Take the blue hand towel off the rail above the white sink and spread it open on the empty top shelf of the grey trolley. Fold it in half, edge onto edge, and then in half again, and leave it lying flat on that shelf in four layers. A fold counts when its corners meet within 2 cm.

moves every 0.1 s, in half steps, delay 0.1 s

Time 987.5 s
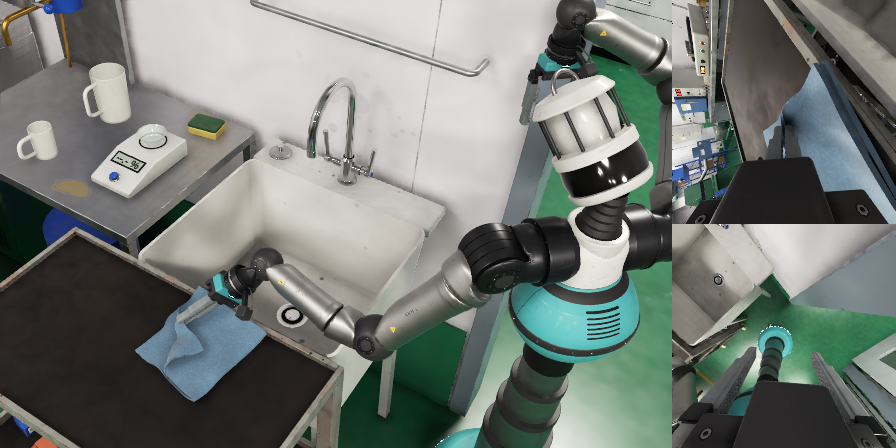C543 R616700549500600500597500524080e674672541 L429795487422561484555579527003e530767458

hold
L500500500501500502515
L499500498501500502504
L498500496500500500505
L499498494499500498497
L497496490500498500508
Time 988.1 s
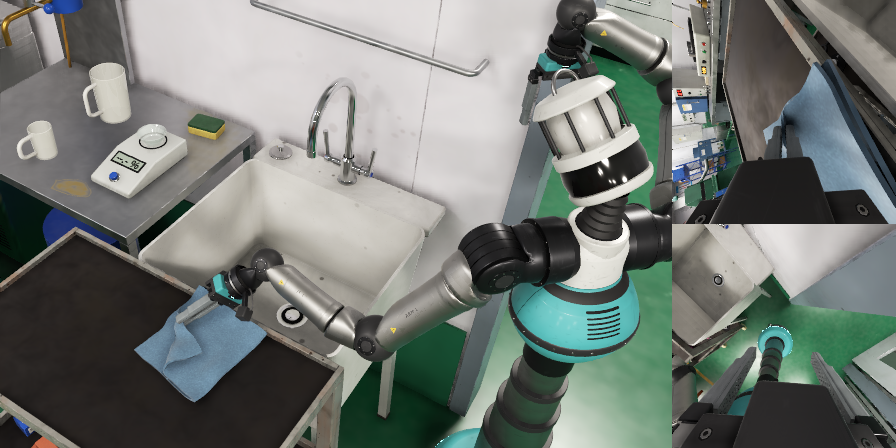C543 R616700549500600500597500524080e674672541 L429795487422560484555579527007e530767458

L498496483
L499496476500500500507
L503498470
L505500466
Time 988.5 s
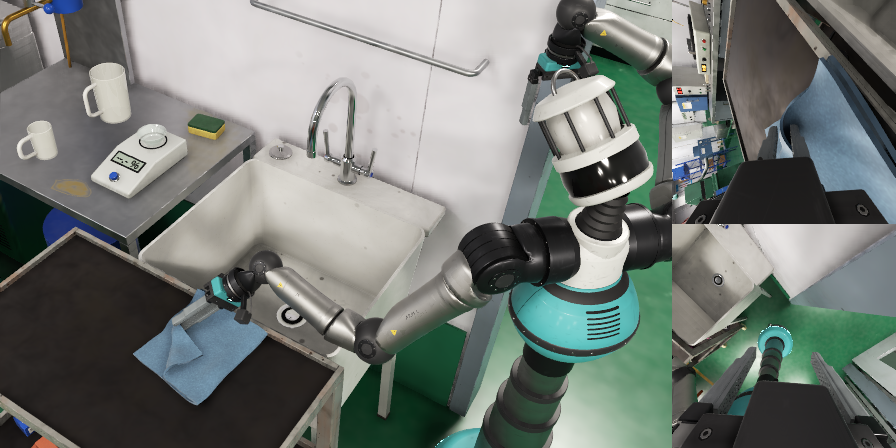C543 R616700549500600500597500524080e674672541 L428794483422560484555579528018e530767456

L508500467
L508498471
L505498479
L503500487500500500505
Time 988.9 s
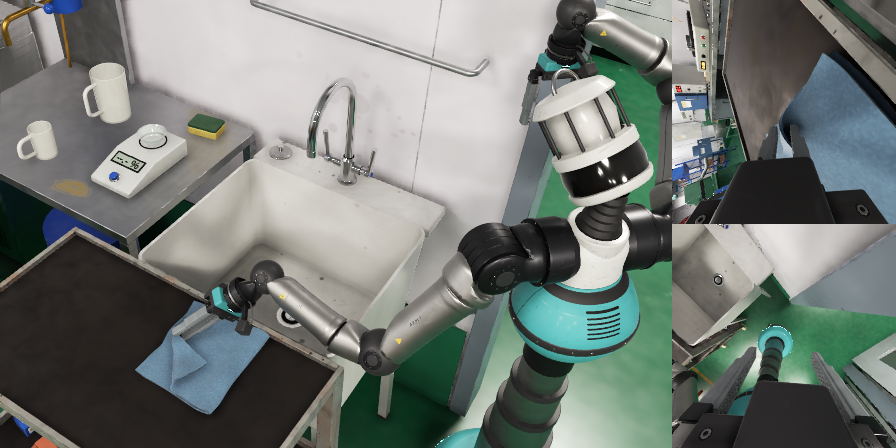C543 R616700549500600500597500524080e674672541 L430794476422560484555579528018e533768450

hold
hold
L500500500500500500497
hold
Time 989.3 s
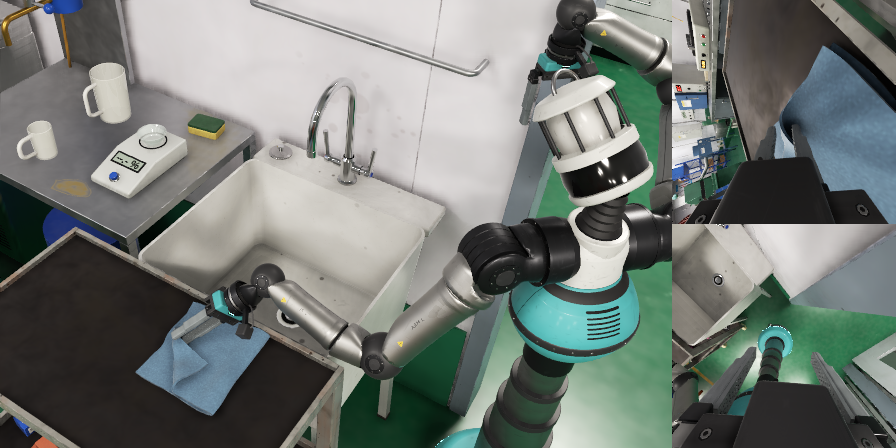C543 R616700549500600500597500524080e674672541 L430793475422560484555579528022e533768449

hold
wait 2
L505496502
L510490502500500500506
L516484501502498499500
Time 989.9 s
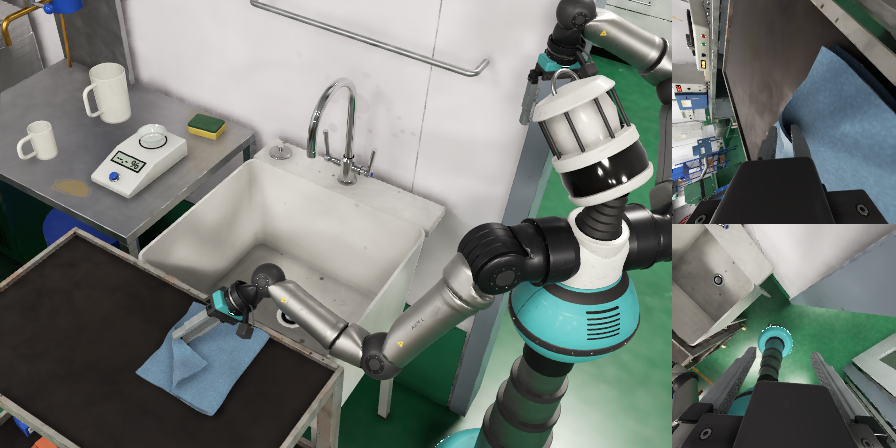C543 R615700549500600500597500524080e674672541 L431793475422560484555579528019e533769448

L518482500504498496508
L519484497512496492500
L517488494517492489500
L511494490520488486500
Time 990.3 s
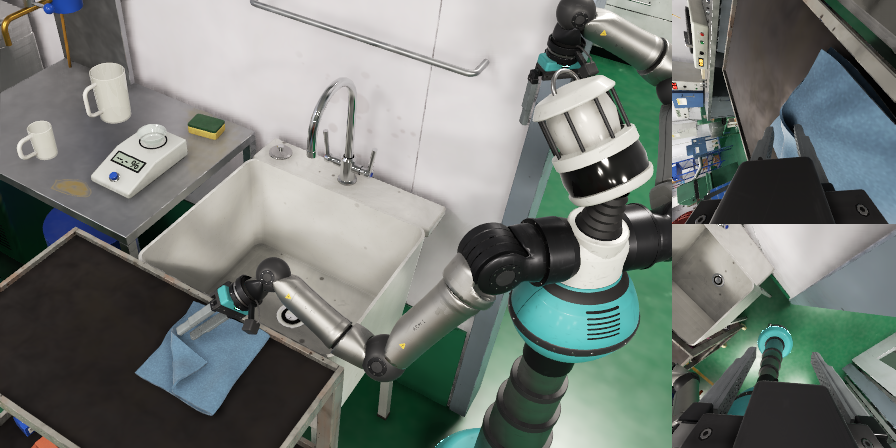C543 R616700549500600500597500524080e674672541 L434790475424563485557576532029e534769448

L507498487523486484504
L507502487525486483500
L507502487525488483500
L504502487525486483500
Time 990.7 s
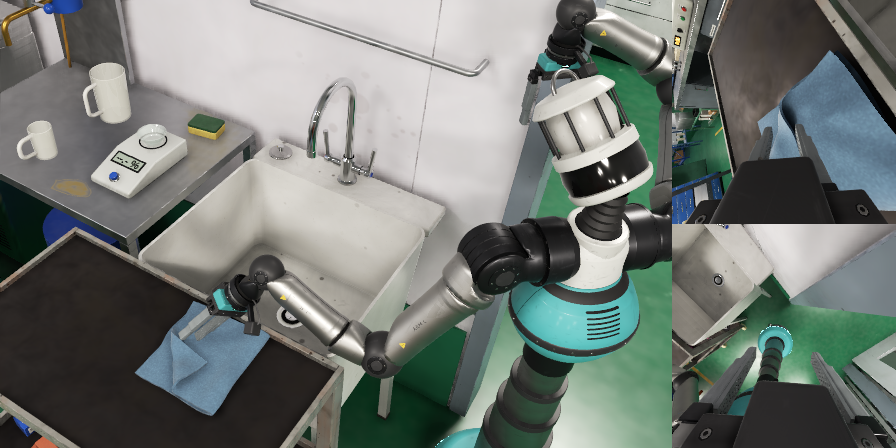C543 R615700549500600500597500524080e674672541 L437789472433574490561562550033e533769450

L504502487525486483503
L507502487525486483500
L507500487525486483500
L507500487527486482500
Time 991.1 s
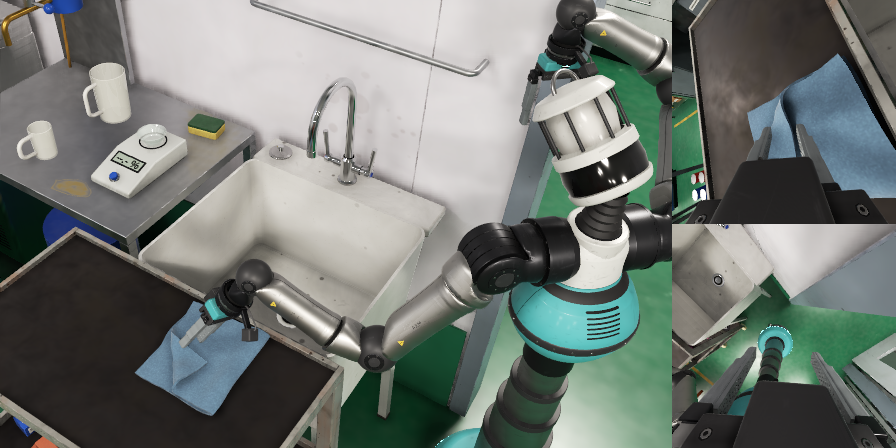C543 R615700549500600500597500524080e674672541 L438789469444583499562542567036e531767452

L505500488525488483503
L505500488525488483500
L505500488525486483500
L506500490521488485500
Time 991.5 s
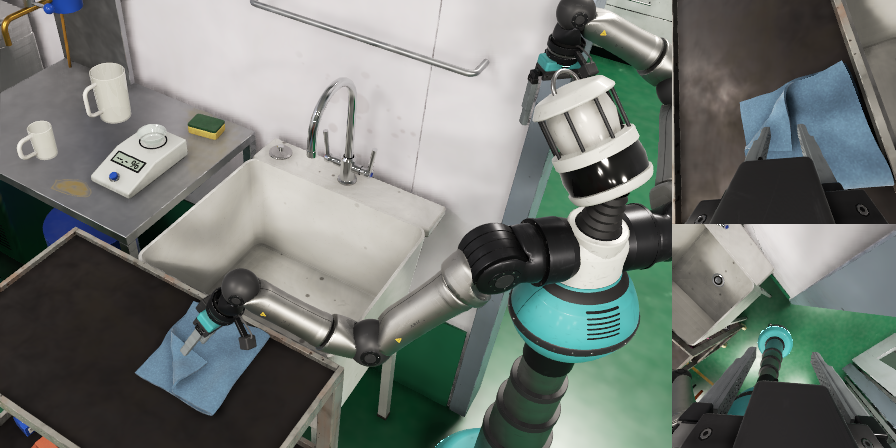C543 R616700549500600500597500524080e675672541 L439789466455589511558520579039e527764453

L504500491518490487500
L503500492513492489500
L503500496508496494504
L501498497504498498500
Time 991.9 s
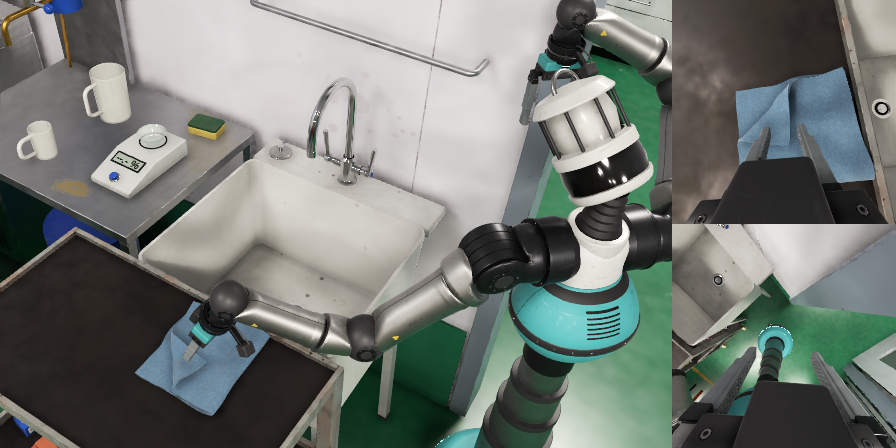C543 R616700549500600500597500524080e675672541 L440790464463591521553502585039e524761454

hold
L500500500500500500497
hold
hold
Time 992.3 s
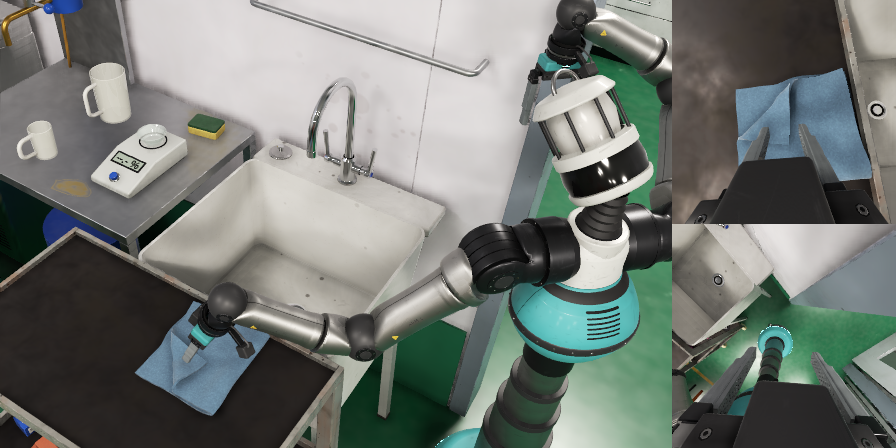C543 R616700549500600500597500524080e674672541 L440789464464591522552500585040e524761454

hold
L500506500
L500510500
L502518499
L502522499
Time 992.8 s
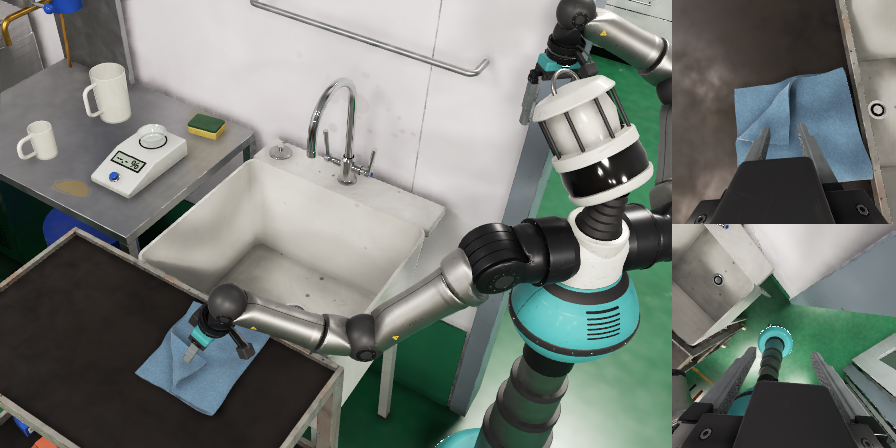C543 R616700549500600500597500524080e674672541 L440791464464591522552500585040e524762454

L503526501
L503524501
L503520501
L500512500500500500490
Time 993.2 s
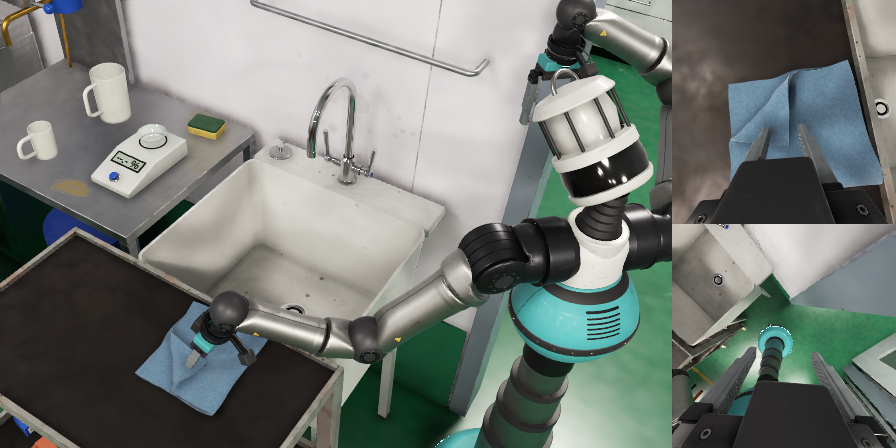C543 R616700549500600500597500524080e674672541 L441796464464591522552500585040e526763454

L498508496
L496506493500500500490
L496504493502500499490
L496504493501500497490
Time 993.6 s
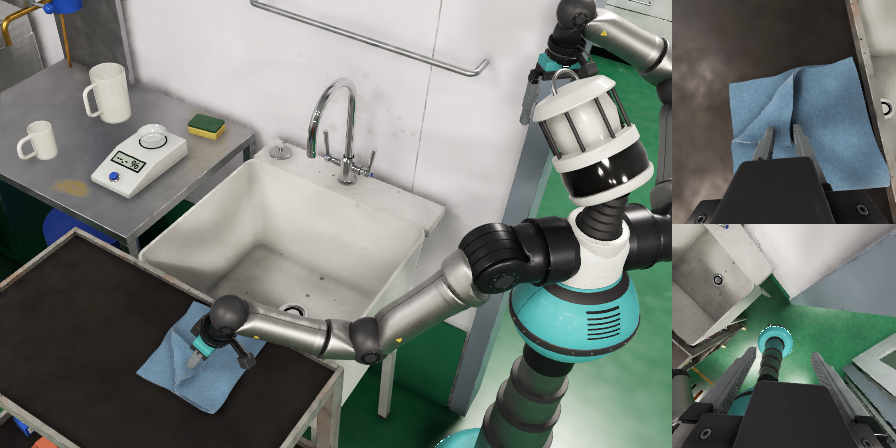C543 R616700549500600500597500524080e674672541 L440797463463590522552501585025e526763453

L496504491499500498490
L496504491499500498493
L496504491500500500494
L496504491500500500495
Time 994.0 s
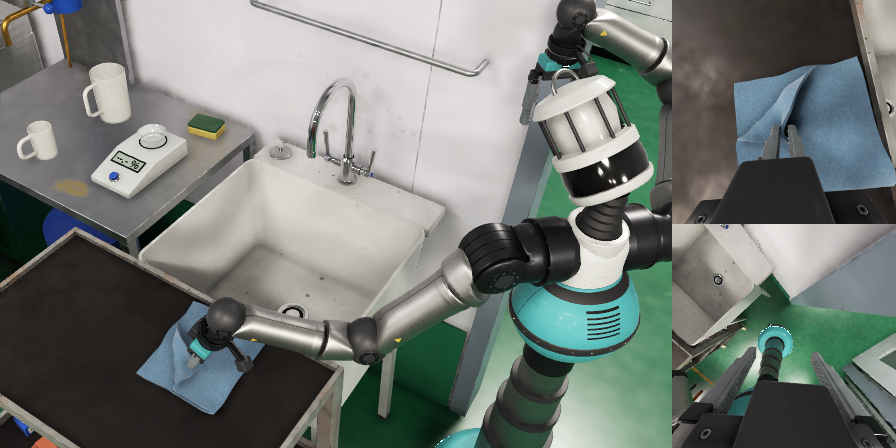C543 R616700549500600500597500524080e674672541 L439797462464591522552500585011e525762452

L497504495499500498495
L499504498499500498495
hold
hold
